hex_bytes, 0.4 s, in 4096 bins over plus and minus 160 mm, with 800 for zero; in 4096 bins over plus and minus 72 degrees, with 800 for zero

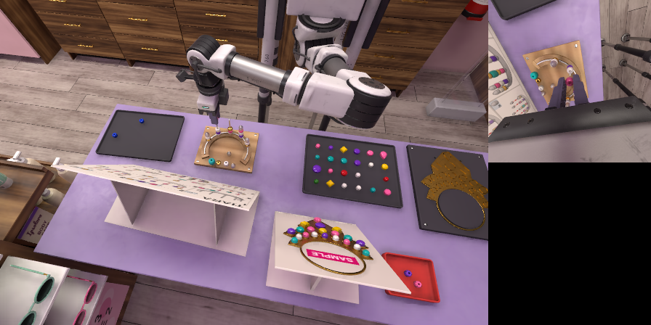R -97 602 501, 0 100 0, 18 0 98, 15. Base. Camera 714, -1 87 49, 100 1 0

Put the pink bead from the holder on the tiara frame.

80B8108C2800800800EB0800800800
